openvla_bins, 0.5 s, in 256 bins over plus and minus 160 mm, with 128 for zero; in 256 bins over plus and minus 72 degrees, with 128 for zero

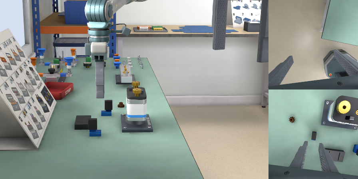R -108 10 1378, 0 97 26, 5 26 -97, 35. L 199 -76 812, -1 97 26, -40 -24 89, 128. Base. Camera 439, 1 -97 -26

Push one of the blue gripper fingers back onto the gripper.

127 137 130 128 128 128 65 128 128 128 128 128 128 255 128 128 128
